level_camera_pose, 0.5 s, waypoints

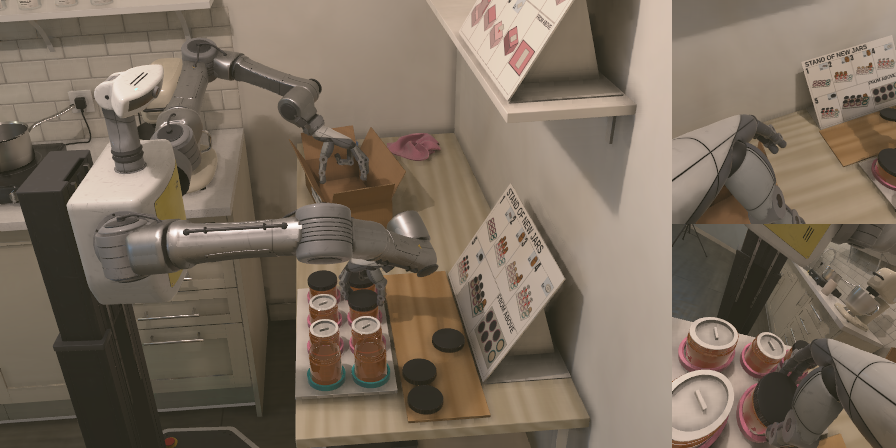R 12 1021 1400, 0 100 1, -86 0 51, 65, tips 12 11 134, 27 93 135, 7 92 135, -11 47 60. L -28 873 1752, 4 94 -34, -99 0 -12, 94, tips 10 4 133, 26 -106 135, 7 -106 135, -11 -44 71. Base. Camera 1101, -3 50 86, 100 5 0
R503755600500600501414500551065t500500500i500500500m500500500r500500500 L493718688504594466401500488094t500500500i500500500m500500500r500500500 B500500500

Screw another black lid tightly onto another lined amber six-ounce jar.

R503750600500600501409500542050t502539491i497480498m500480496r500499500 Lt499500500
